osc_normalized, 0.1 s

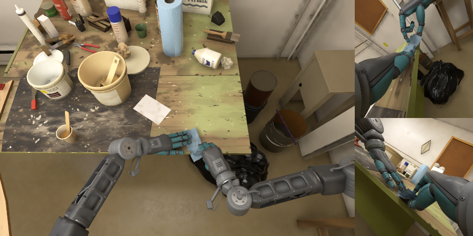R 470 105 830, 62 17 -76, 74 20 64, 9, tips 15 30 124, 16 64 126, 6 43 74, -10 40 66. L 514 233 768, 15 -18 -97, -19 96 -21, 29, tips 56 -103 75, 26 -142 98, 4 -153 102, -17 -143 101. Base. Camera 233 201 1587, 46 -3 -89, -13 -99 -4

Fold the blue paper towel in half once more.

[-0.008, -0.004, -0.007, 0.000, 0.000, 0.000, 0.94, 0.000, 0.000, 0.000, 0.001, -0.013, 0.000, 0.000, 0.000, 0.000, 0.000, 0.000, 0.000, 0.000, 0.000, 0.000, 0.000, 0.000, 0.000, 0.70, 0.000, 0.000, 0.000, 0.003, -0.007, -0.002, 0.000, 0.000, 0.000, 0.000, 0.000, 0.000, 0.000, 0.000, 0.000]
